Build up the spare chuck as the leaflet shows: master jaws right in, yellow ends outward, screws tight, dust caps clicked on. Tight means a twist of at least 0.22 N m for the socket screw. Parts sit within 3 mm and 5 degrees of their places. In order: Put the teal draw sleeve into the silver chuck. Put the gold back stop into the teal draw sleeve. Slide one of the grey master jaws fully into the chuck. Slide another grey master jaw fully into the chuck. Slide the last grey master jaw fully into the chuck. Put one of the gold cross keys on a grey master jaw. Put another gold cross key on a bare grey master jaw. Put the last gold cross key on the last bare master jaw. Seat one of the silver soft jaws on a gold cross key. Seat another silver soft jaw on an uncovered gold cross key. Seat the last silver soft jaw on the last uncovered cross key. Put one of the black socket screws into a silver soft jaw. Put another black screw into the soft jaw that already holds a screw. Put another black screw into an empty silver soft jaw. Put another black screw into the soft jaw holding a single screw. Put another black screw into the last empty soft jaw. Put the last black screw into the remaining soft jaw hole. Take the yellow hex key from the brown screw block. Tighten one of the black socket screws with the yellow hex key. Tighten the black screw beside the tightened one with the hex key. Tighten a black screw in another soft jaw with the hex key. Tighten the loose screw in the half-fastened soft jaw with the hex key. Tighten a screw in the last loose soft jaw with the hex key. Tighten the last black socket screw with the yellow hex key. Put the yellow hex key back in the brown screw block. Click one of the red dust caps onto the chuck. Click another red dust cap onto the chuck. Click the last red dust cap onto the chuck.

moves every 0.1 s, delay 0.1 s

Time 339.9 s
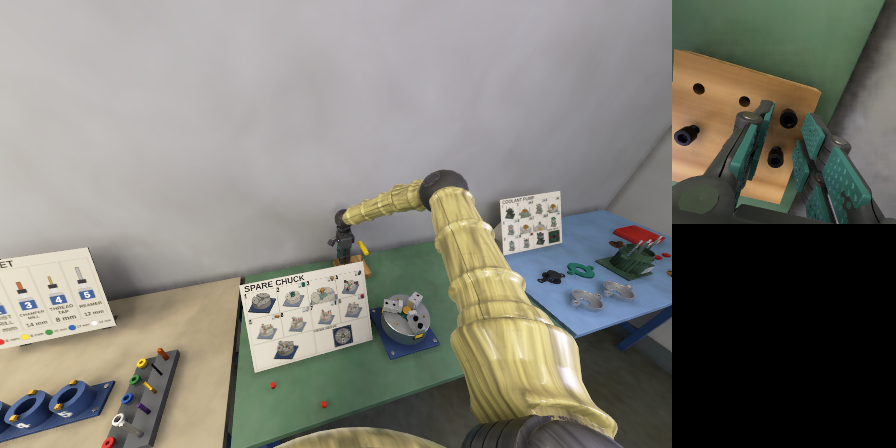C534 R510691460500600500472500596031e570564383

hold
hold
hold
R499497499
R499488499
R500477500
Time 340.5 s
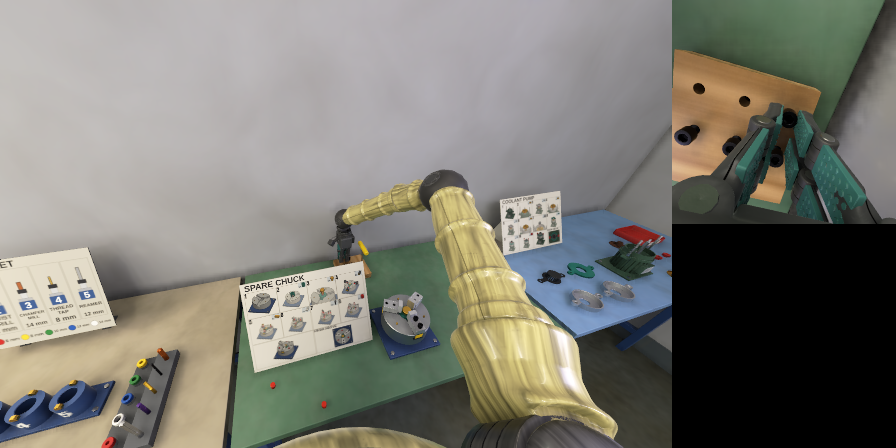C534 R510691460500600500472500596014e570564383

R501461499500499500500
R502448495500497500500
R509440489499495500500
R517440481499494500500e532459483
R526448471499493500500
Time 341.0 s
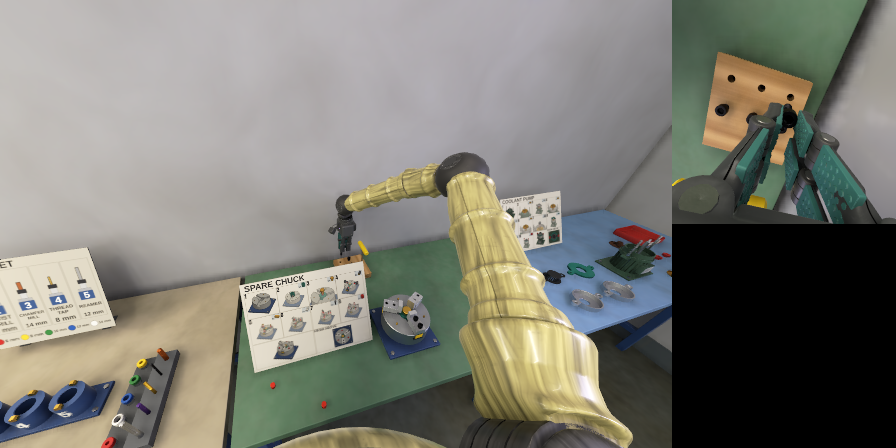C534 R512669458500600501468499595014e579550379

R534457462499492499500
R540469456499491499500
R543477453499491499500
R544486451499490499500
R545492450499490499500
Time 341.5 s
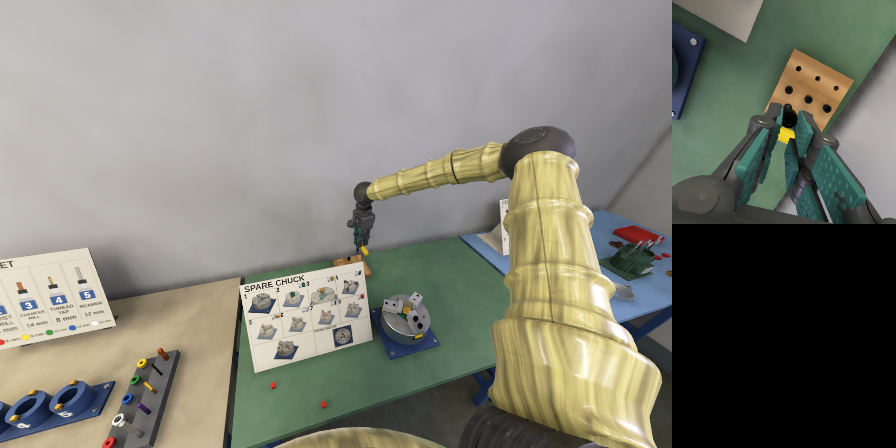C534 R531649438500600502454499589014e606534364

R546497449498490499500
R546500449498491499500e558511458
R543502452499492499500e555518457
R540502455499492499500e552525457
R533503462499493499500
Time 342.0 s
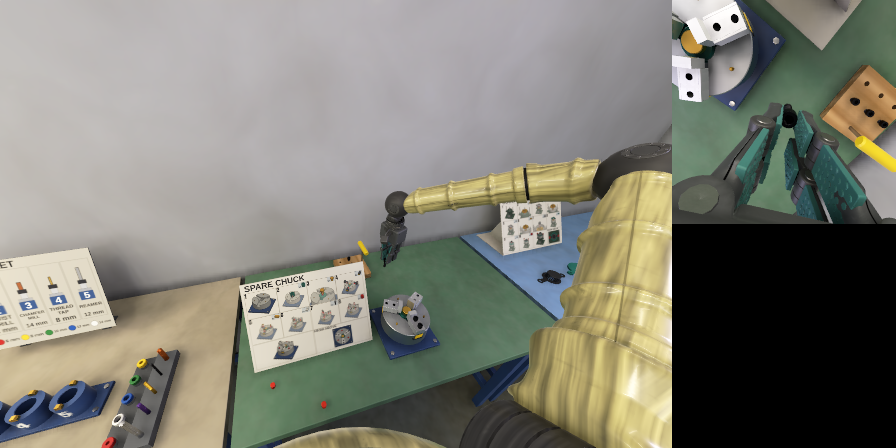C534 R555647412500600502440499580014e639539342

R524505472499496499500
R519506478499497499500
R518505479499497499500
R518504479499497499500
R515505483500498499500
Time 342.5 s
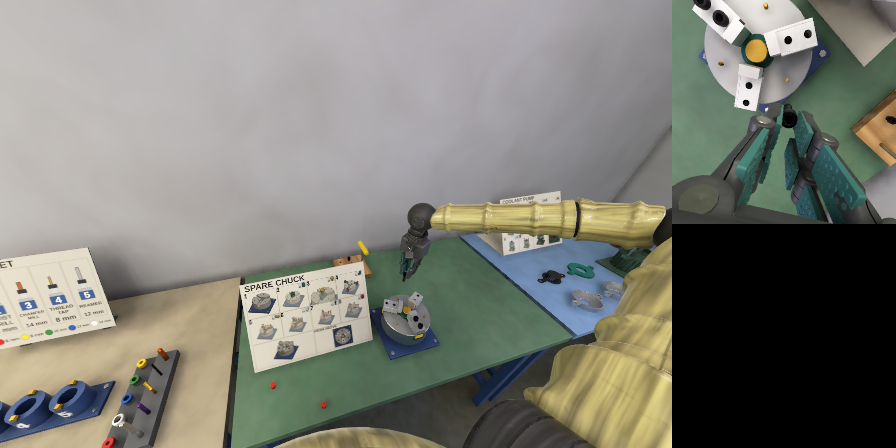C534 R569649397501600501433500574014e658556324

R510507488500498499500e515554482
R507509491e512563481
R508509491499499499500e507560483
R508507490e505547483
R509508490500499499500e504531484
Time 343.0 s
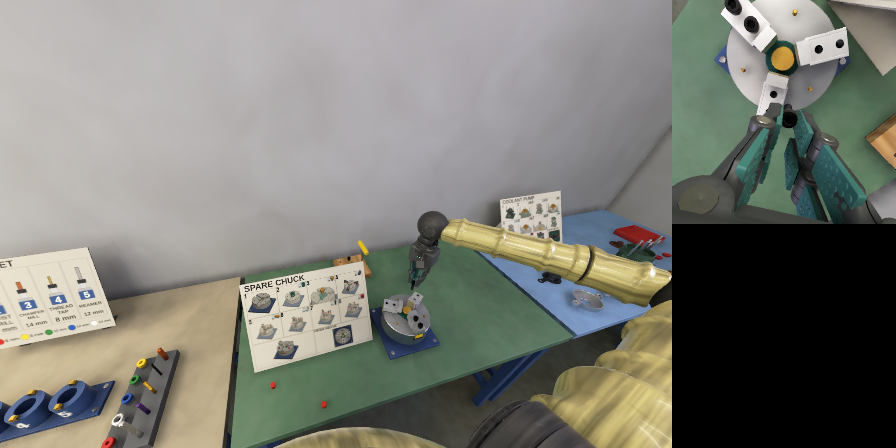C534 R575652390501600501431500572014e666588312

R505512493e503509491
R502516496e502493498
R500511499e501490501
Re501498499
hold
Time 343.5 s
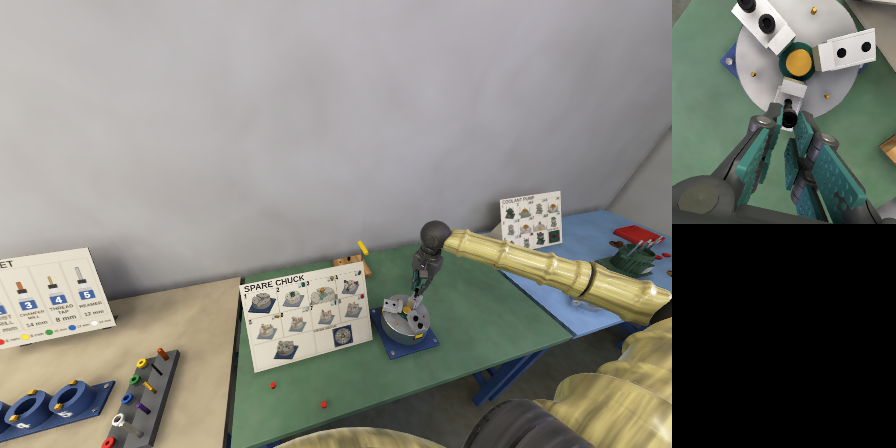C534 R578659387502600500430501572014e667594308

hold
hold
R499501499e500496501
R499503499499500500500e500491503
R499504499499500501500e500491502
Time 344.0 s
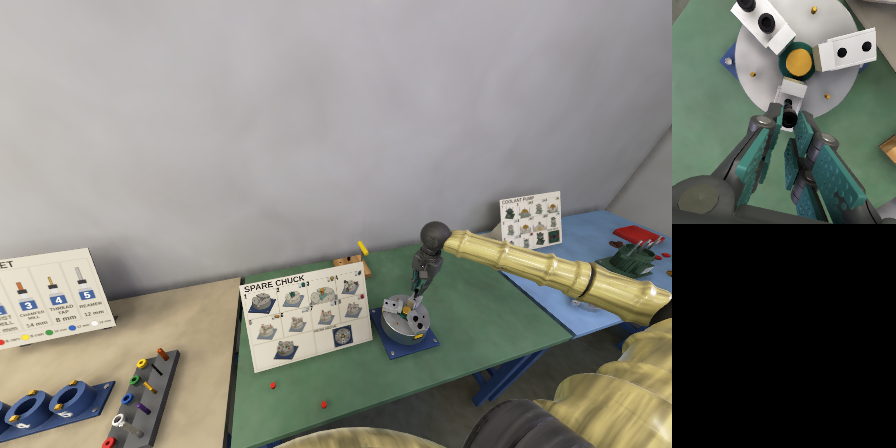C534 R577659387501600500430501572014e667594308

R499504500499500501500e500492502
R500505499e500492502
R500504500e500496501
R500505499
R499504500
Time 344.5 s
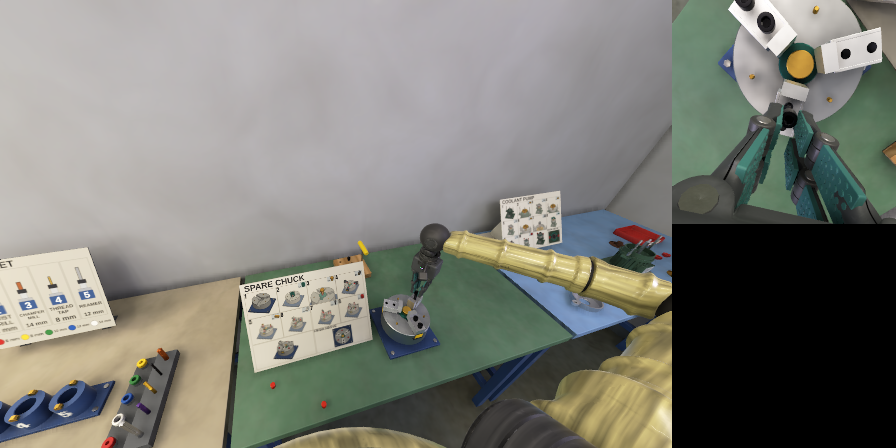C534 R578662387501600499430501572014e667589310

R499506499
R499505500
R500505500
R500505500
R499505499
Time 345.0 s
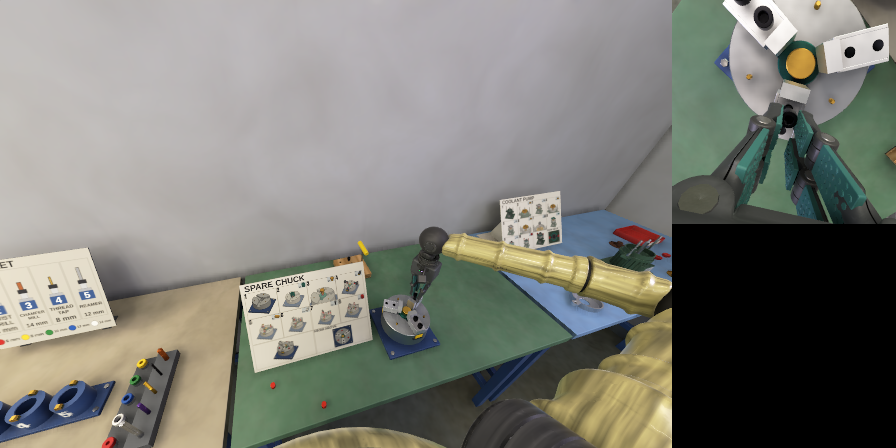C534 R578665388501600499430501572014e667588310

R499505499
R499505499
R499505500
R499504500
R500502500
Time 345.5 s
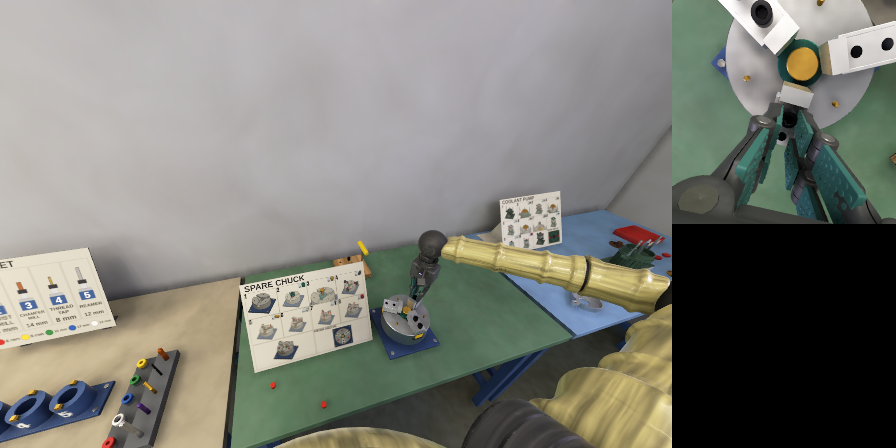C534 R577668387501600499430501572014e667586311

hold
hold
R500500500500500500500
hold
hold
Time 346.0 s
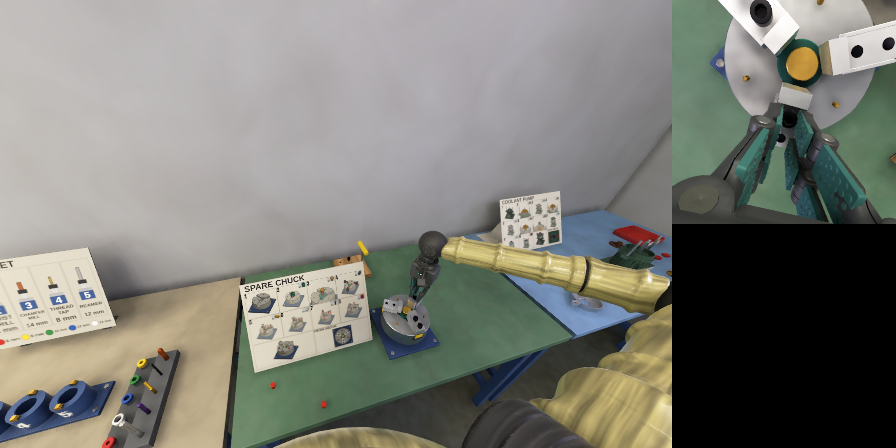C534 R578669388500600499430501572014e667587311

hold
hold
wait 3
R499500500500500500520
hold
hold
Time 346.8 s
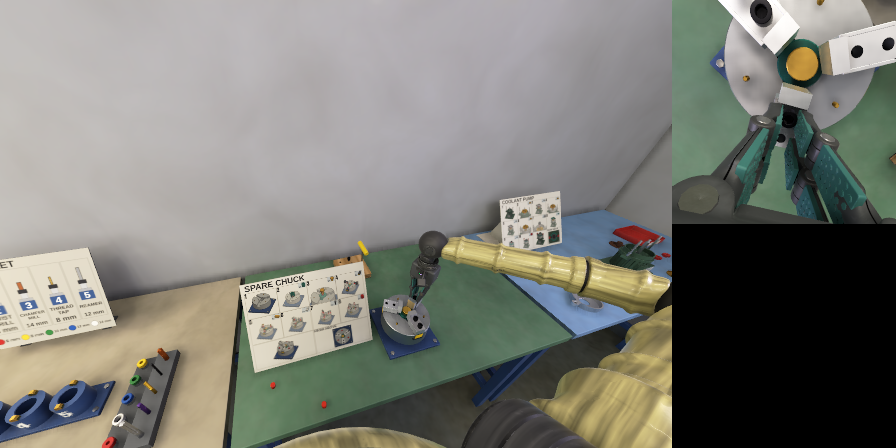C534 R577669388500600499430500572019e667587311

hold
R500499499
R500492499
R499482500500500499500
R492476506
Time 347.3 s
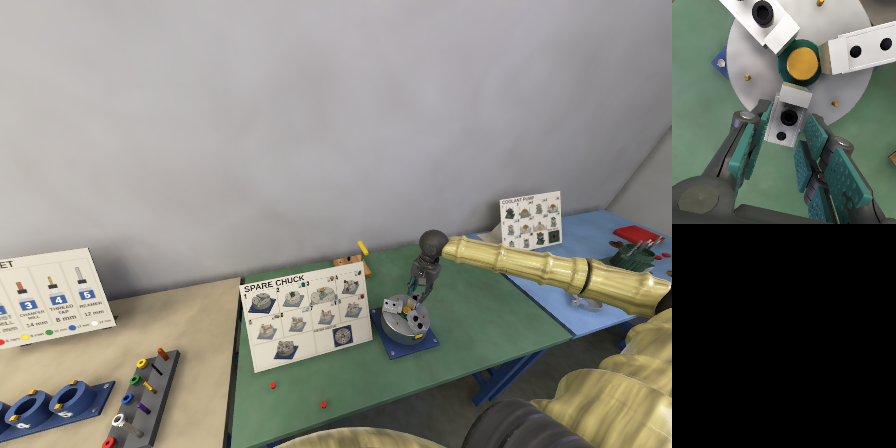C534 R578667388500600499430500572034e667588310

R484475515
R478476521e482441535
R474484522e475443537
R471492524
R471495526
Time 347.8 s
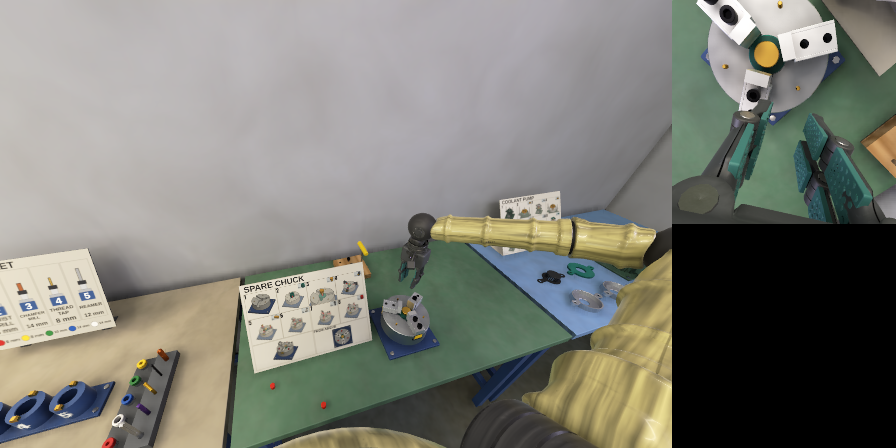C534 R567656397501600499430501572034e659566324

R471498528501502500500
R467499533503503498500
R462500538504504497500
R456500542505505496500
R452500545506506495500
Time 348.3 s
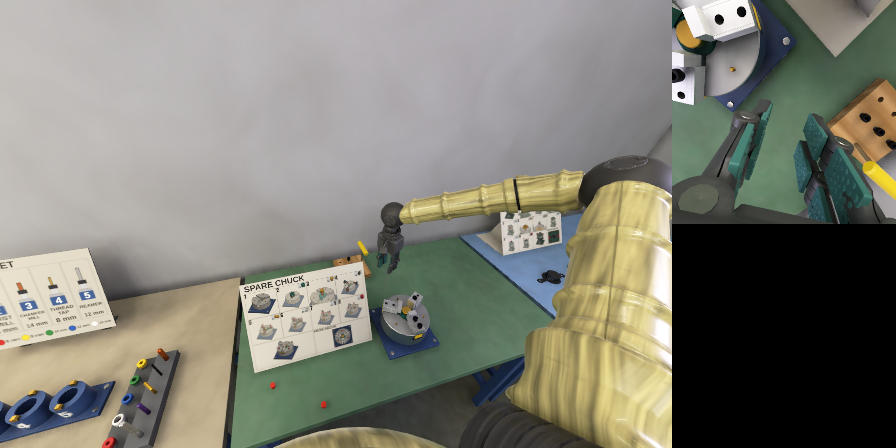C534 R550656414505600502434502575034e635544347

R452501546507507494500
R454506545507508493500
R465523540506507493500
R477539533506506494500
R492546522505505496500
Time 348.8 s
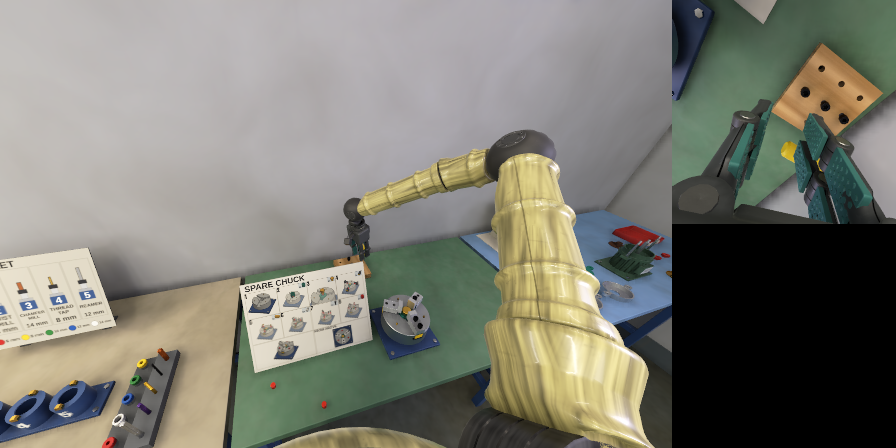C534 R527663437518598510444502583034e598537369

R500542513504504497500
R504532506
R502522501
R502510500
R501503500
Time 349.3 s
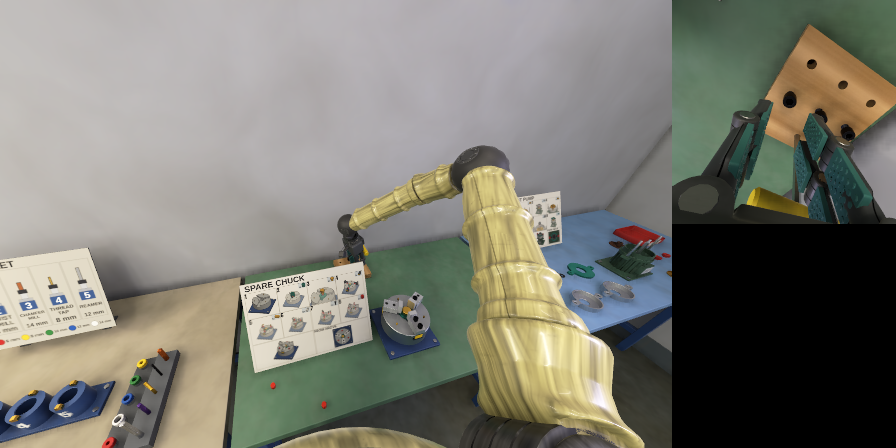C534 R526681442522597513448501585034e585547377

hold
hold
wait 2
R501499500
hold
hold
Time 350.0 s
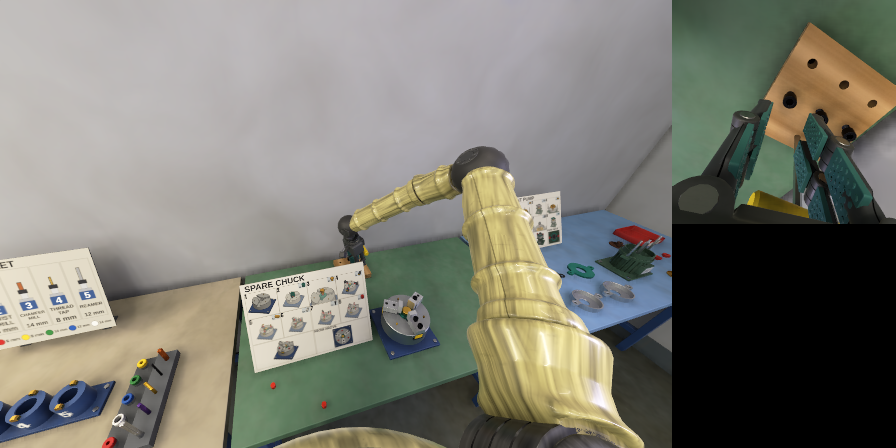C534 R526681442522597514448500585034e585548377

hold
R499509499
R499518500
R499522500
R499519500
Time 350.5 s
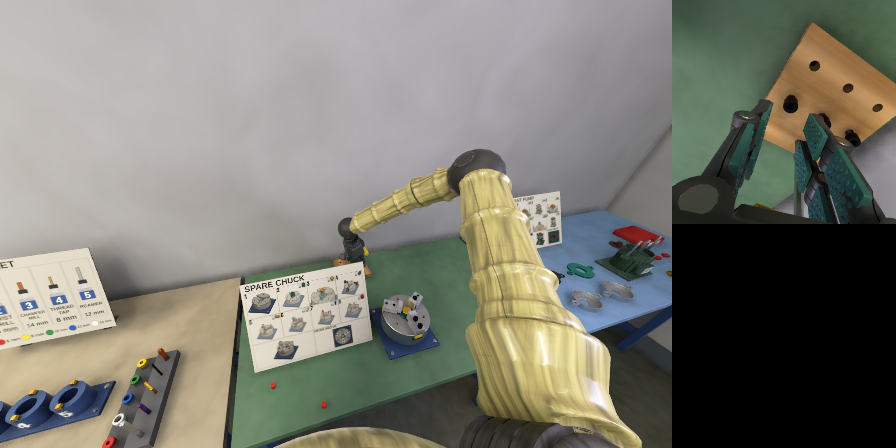C534 R526685443522597513448500585034e583550378

R500510499
R500502499
hold
hold
hold
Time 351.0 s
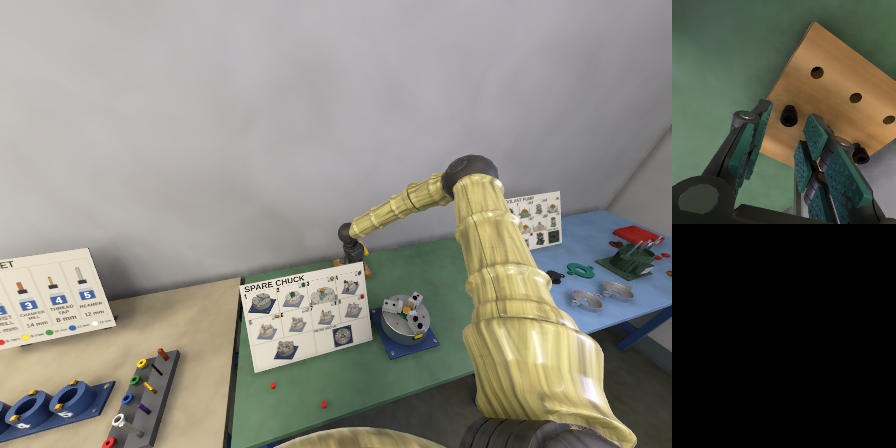C534 R526690443522597514448500585034e582553379

hold
R499499500500500500466
hold
hold
R500500499
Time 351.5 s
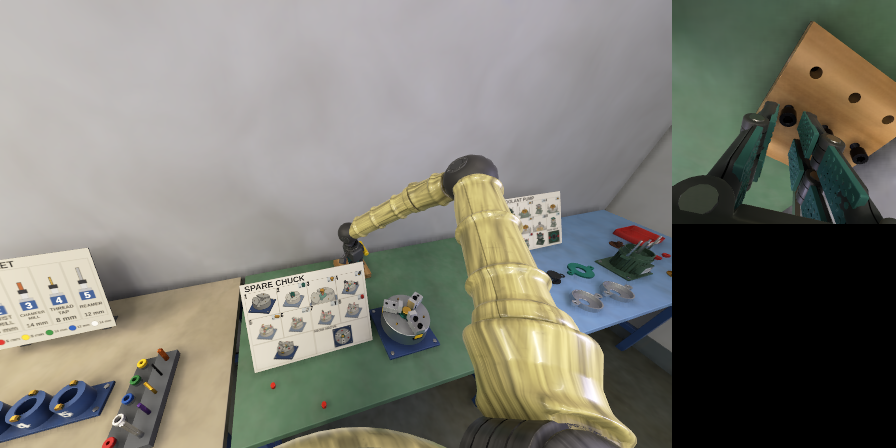C534 R526690443522597513448500585023e582553379

hold
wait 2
R500499500
R500493500
R499485500
R499471499
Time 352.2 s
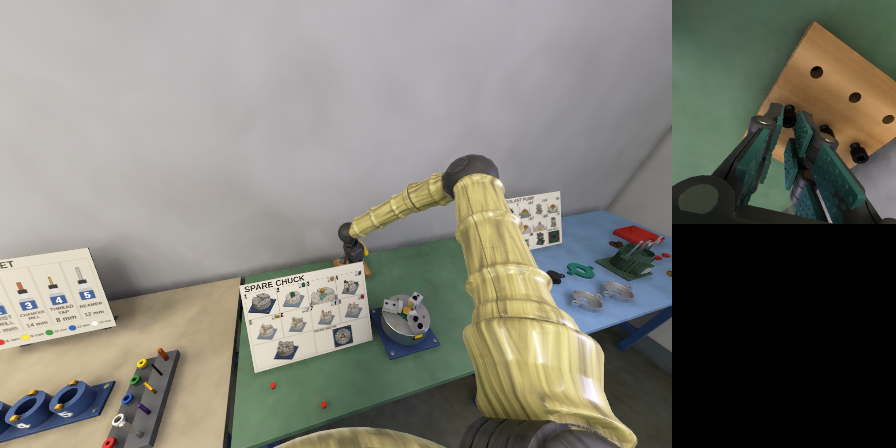C534 R526689443522597513448500585013e582552378

R498457498
R495446496500499500500
R491440494500497499500
R490438492500497499500
R491438490499497499500
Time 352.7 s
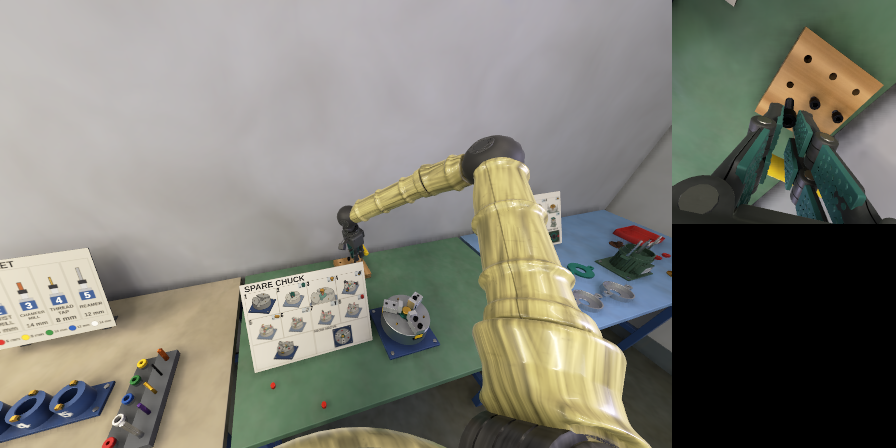C534 R524666441521597515446499584013e588539373

R506451483499496500500
R530474471499496500500
R547492462500496499500
R552498459500496499500
R550499459499496499500
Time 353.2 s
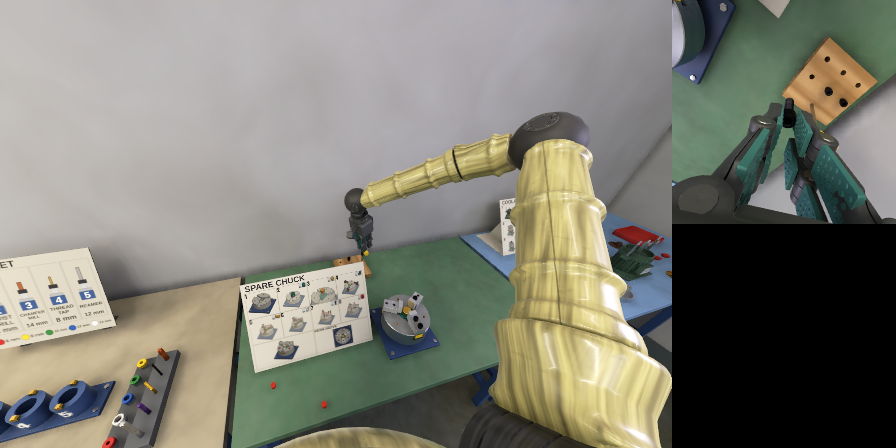C534 R533646429521596517440499580013e606528361

R549499459499496499500e562514462
R549500459499496499500e562520459
R547502461499496500500
R542503466499497499500
R531504474499498499500
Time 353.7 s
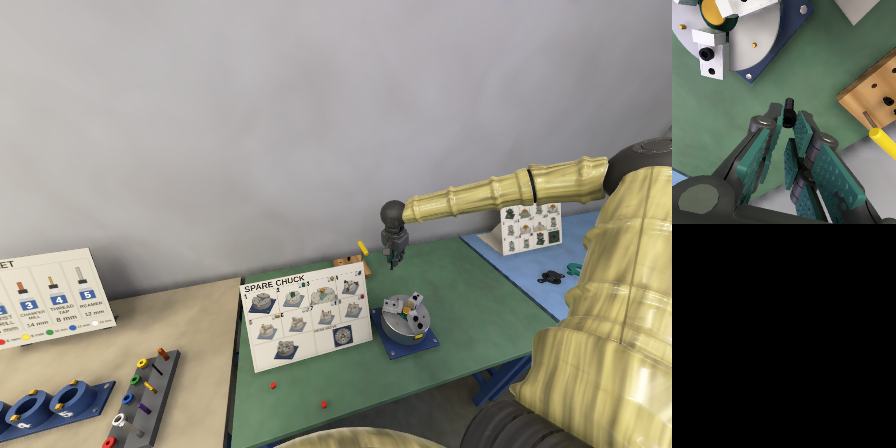C534 R558645410520596518434499575013e640536340

R521504481
R518504484500499498500
R518504484
R518506484500499499500
R516511486500499500500e514516482
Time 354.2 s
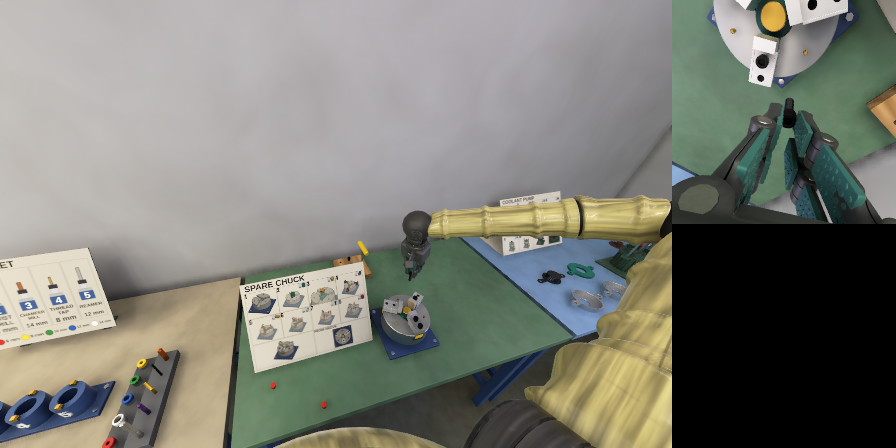C534 R574648397520596519432500573013e657551324

R515515487500499500500e499477491
R513515488e489454498
R507515491e486462505
R500514495e487477509
R498508498e492488506
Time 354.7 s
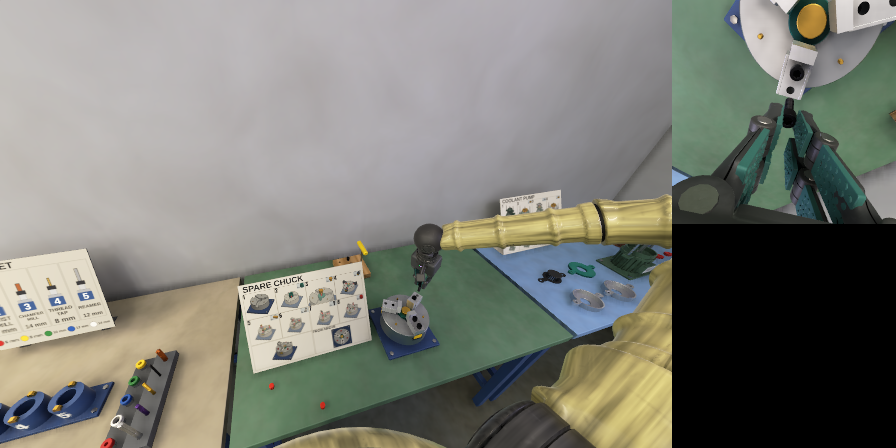C534 R580656390519596519431500572013e655543319

Re499498500
hold
hold
R502501501
hold
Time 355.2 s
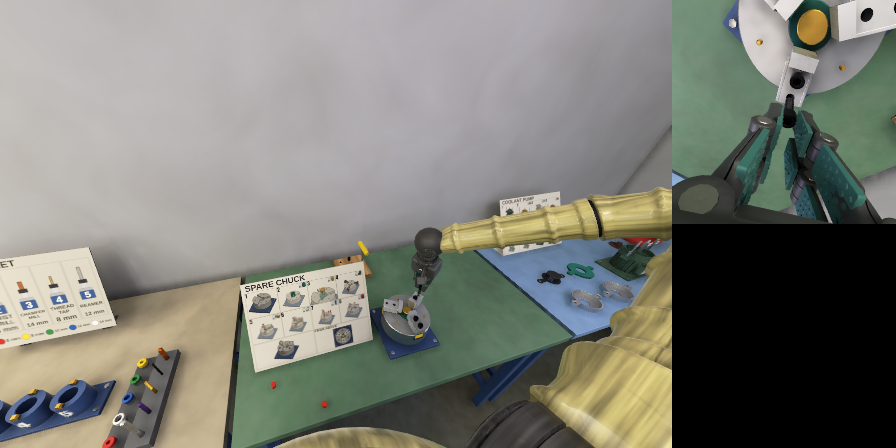C534 R582657391520596519431500572013e655540322

R498500500
R498500500
hold
hold
hold
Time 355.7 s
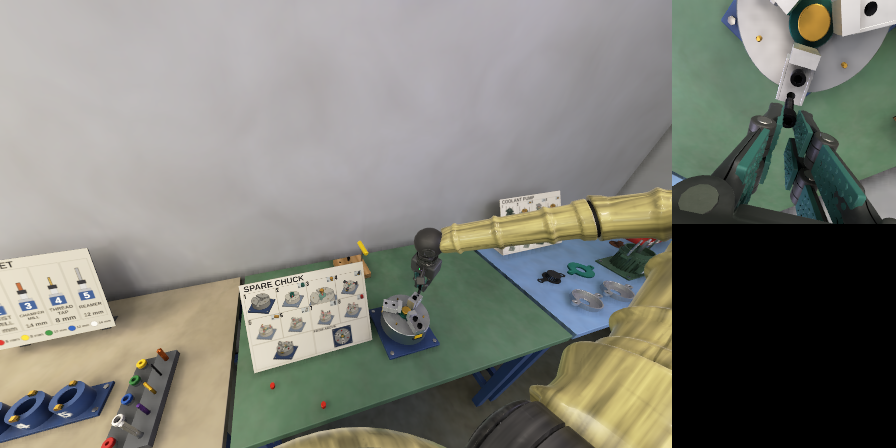C534 R581658391519596519431500572013e654540322

R500500500
R500501500499500500500
R499503501498500501500e494494505
R499504501498500501500e491489507
R498504500e491489507
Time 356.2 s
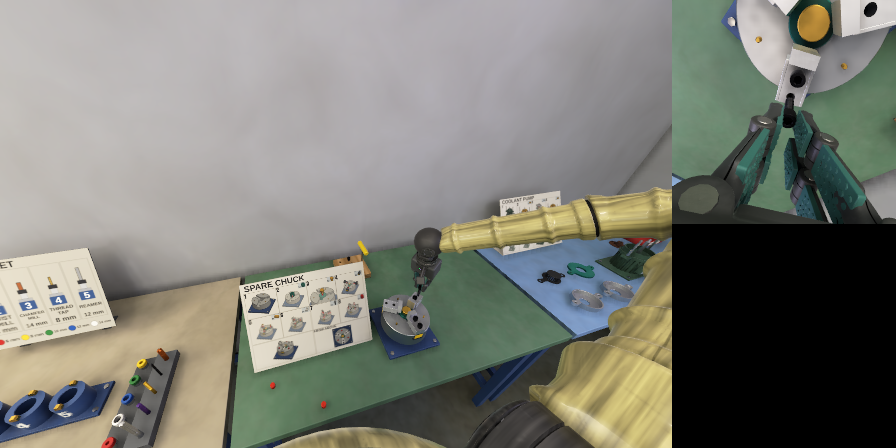C534 R581659392519597518431500572013e653539323

R498504499e493492506
R500505499
R500505500
R500505500
R500505500
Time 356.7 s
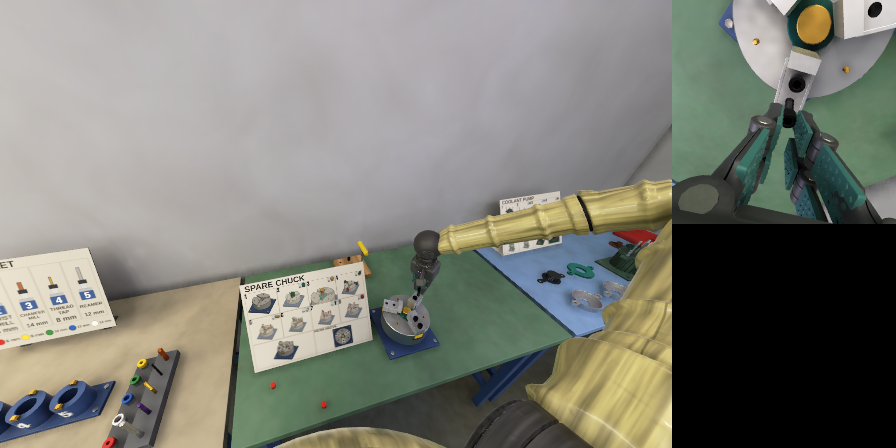C534 R581662392518597517431501572013e651537326

R499505500
R499505499
R500505499
R500505500
R499505500
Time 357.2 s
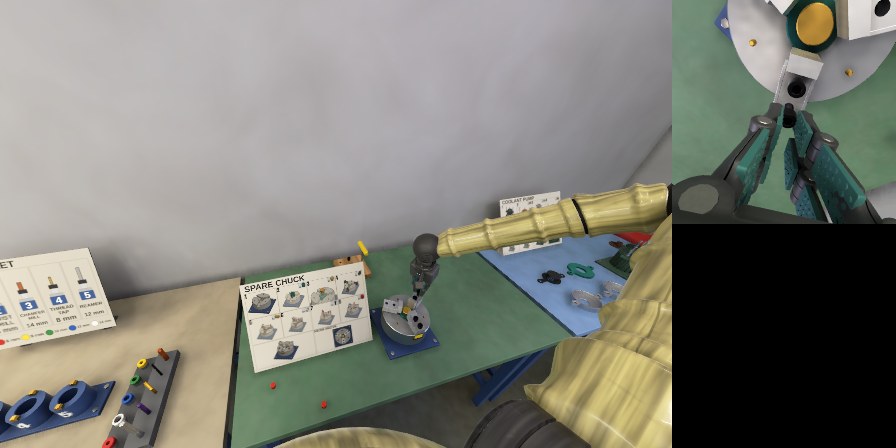C534 R581665392518597517431501572013e651539327

R499505499
R500504499
hold
R499499500
hold
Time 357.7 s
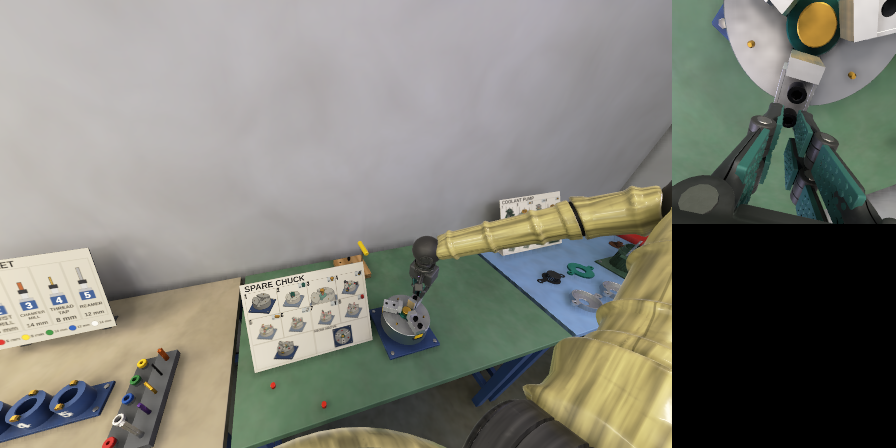C534 R581667392518597517431501572014e651540328

hold
hold
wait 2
R499499500500500500520
hold
hold
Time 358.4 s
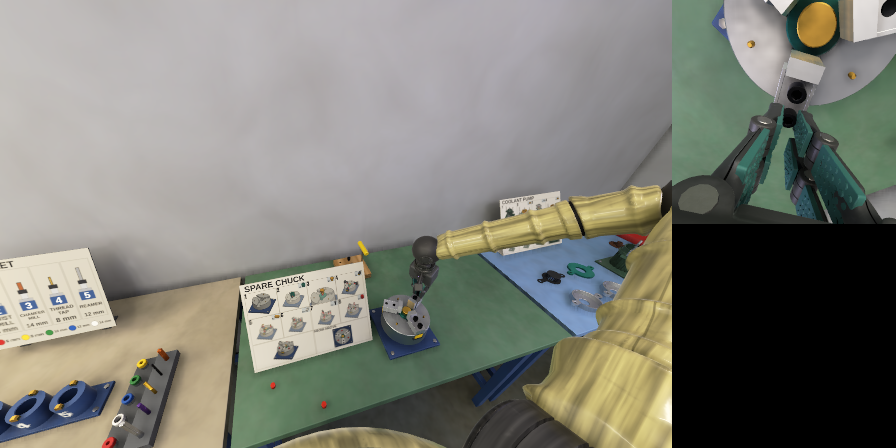C534 R581667392519597517431501572014e650540328

R500500500
R500495500499501500500
R499486500499503500500
R495476503500510501500
R489471510499523502500
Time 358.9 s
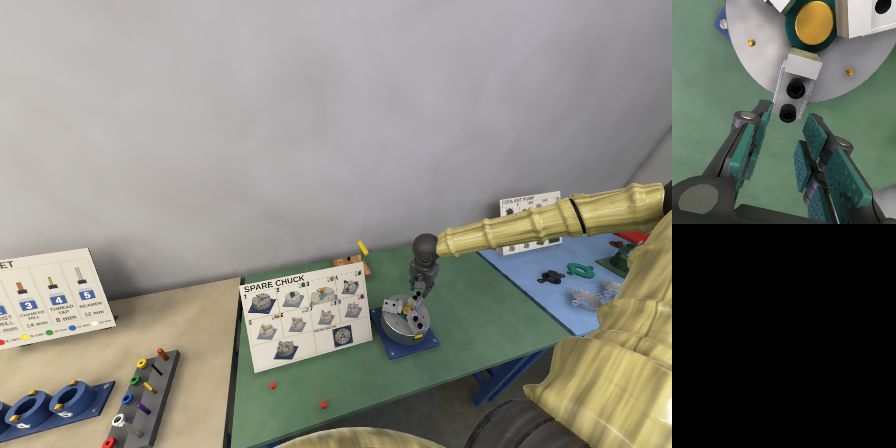C534 R581665392519597516432501573034e650538327

R482474518498533502500
R478484523497539503500
R476492525498541504500
R477497524500542505500
R477498522501543505500
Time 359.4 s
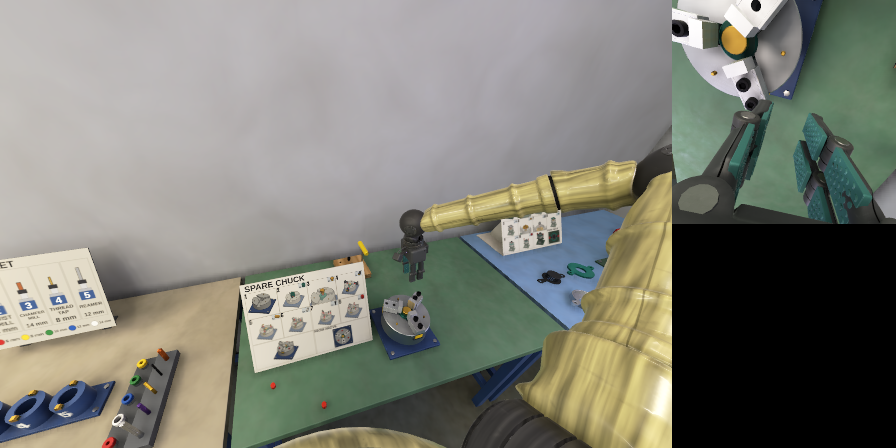C534 R572654401519598501486501599034e640532336

R478499521501543505500
R479500522502543504500
R480500521503543504500
R480500521504543504500
R480499520504543503500
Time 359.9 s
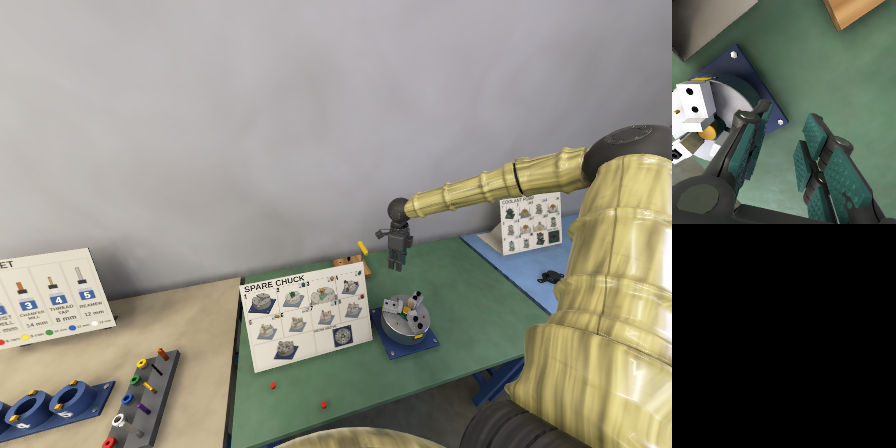C534 R560654413508599493561501579034e628530347

R481499520504543502500
R481500521505543502500
R481500521506542501500
R480500521505542500500
R480500521505543499500
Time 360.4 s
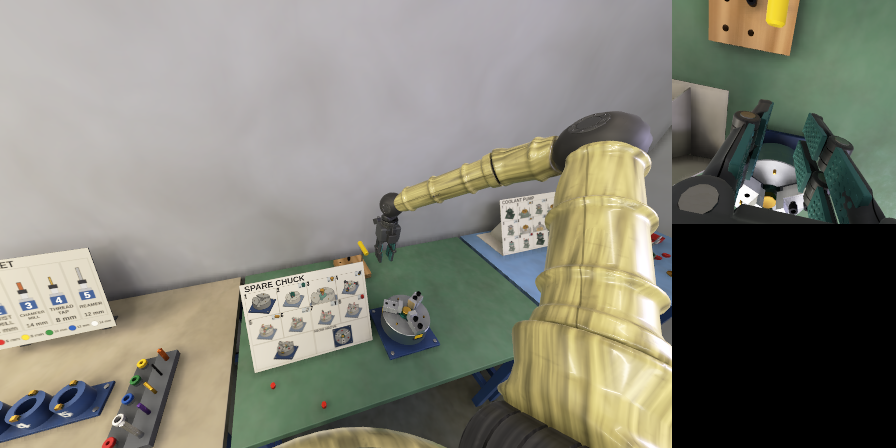C534 R550653425500600499599500510034e616526354

R479499522505543498500
R478499523505543498500
R477500524504543497500
R476499526504543496500
R472500530503543496500
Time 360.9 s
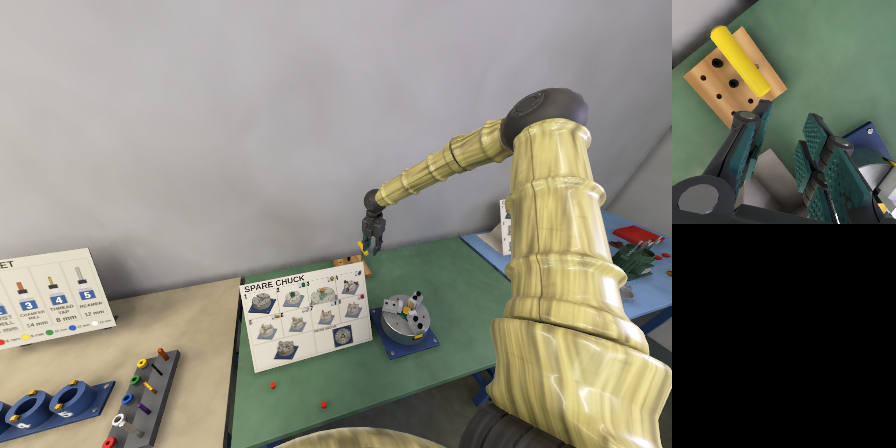C534 R538654437505600505576500435034e592518363

R468501535503538496500
R463506541502525497500e441519521
R466517542501512498500
R480536534501505499500
R495549523501501500500
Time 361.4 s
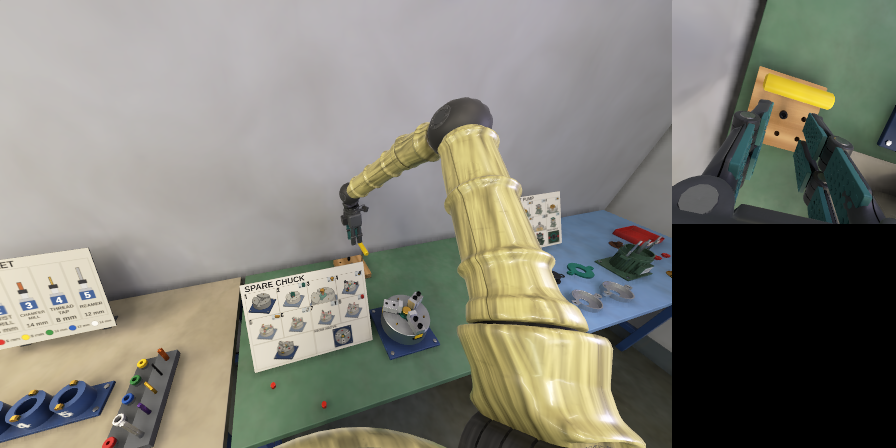C534 R521657457514599503529499404034e561526374

R504549512
R507540505
R504528501
R501518499
R500508499
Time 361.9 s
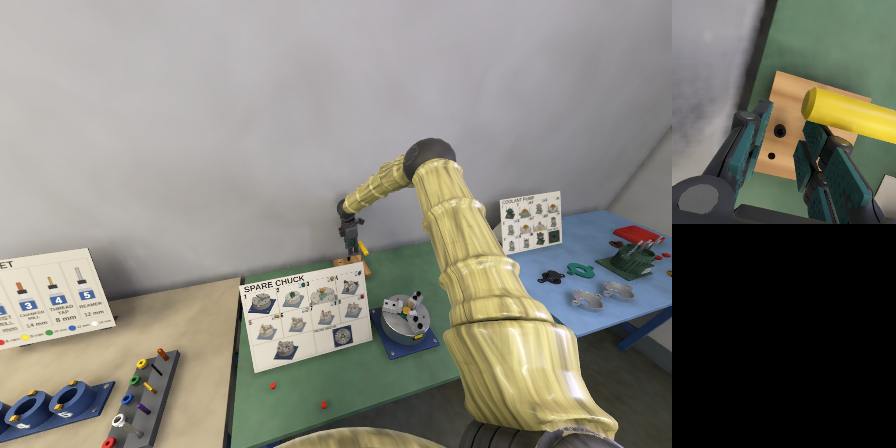C534 R521679464514599503528499404034e555545381

hold
hold
hold
hold
hold
R500499498
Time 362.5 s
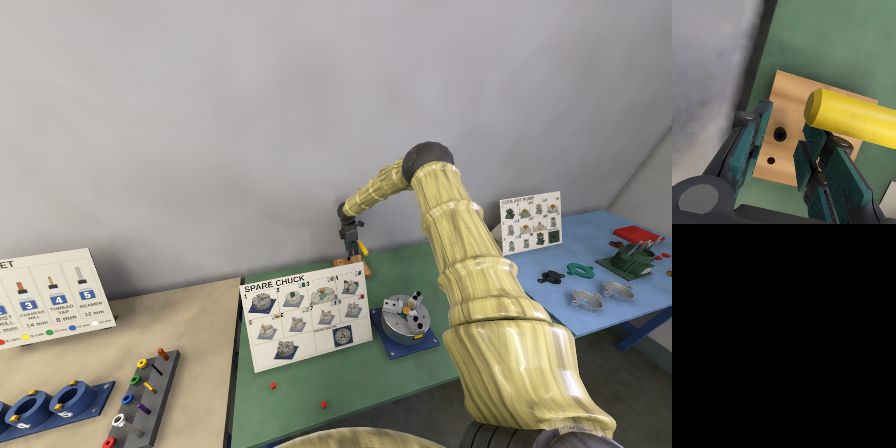C534 R521681464514599504528500404034e555546381

R499498498
hold
hold
hold
R500509499
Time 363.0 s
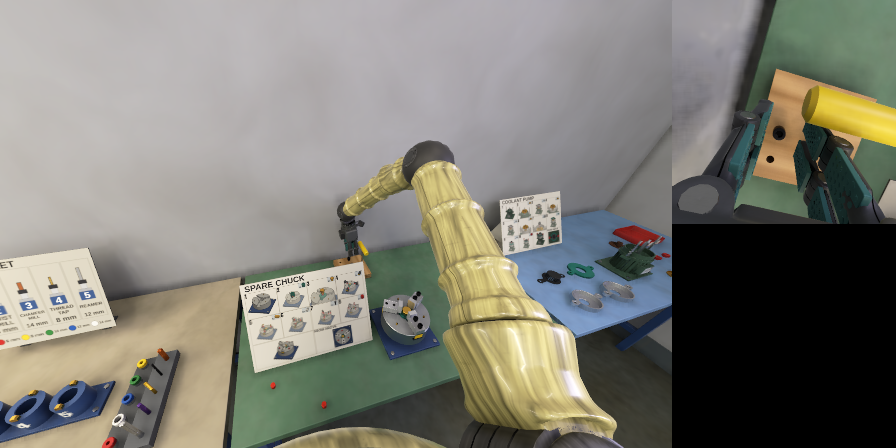C534 R521681464514599504528500404034e555545381

R500518499
R500522500
R499518501
R500511499
hold
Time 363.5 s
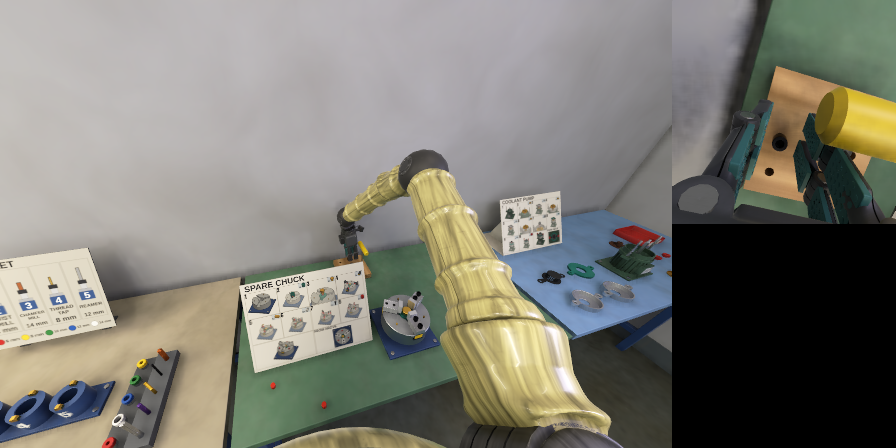C534 R521689464514599504528500404034e554552382

R500499499
hold
R500500500500500500466
hold
hold
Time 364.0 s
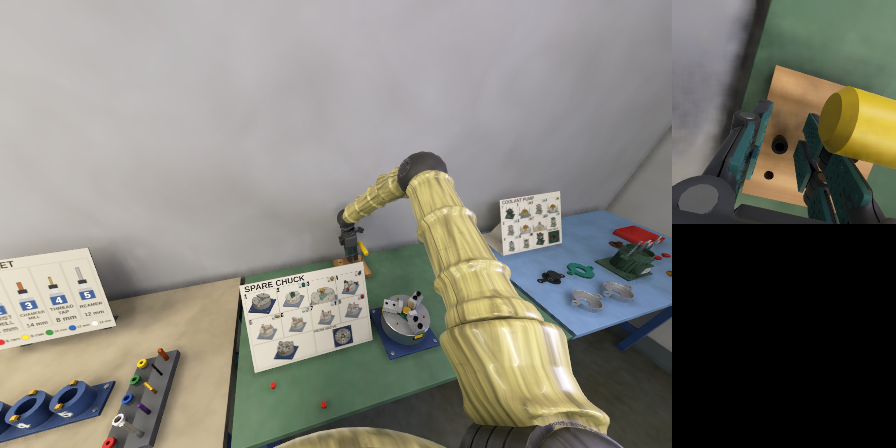C534 R521690464514599504529500404032e554552383

hold
hold
hold
R499496499
R499488499
